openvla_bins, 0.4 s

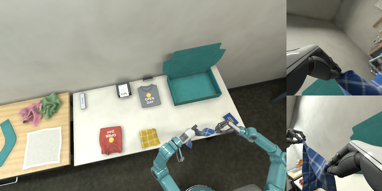R 495 232 1100, -92 38 13, -38 -92 1, 0, tips 14 38 125, 22 49 125, 4 47 126. L 307 200 970, 64 -19 75, -45 69 56, 0, tips 12 -39 125, 21 -46 124, 4 -50 125. Base. Camera 1344, -5 -42 -90

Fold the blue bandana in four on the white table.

139 120 118 170 151 129 1 128 128 128 128 128 128 128 128 128 123 135 138 129 124 115 0 128 128 128 128 128 128 128 128 128 128 128 128
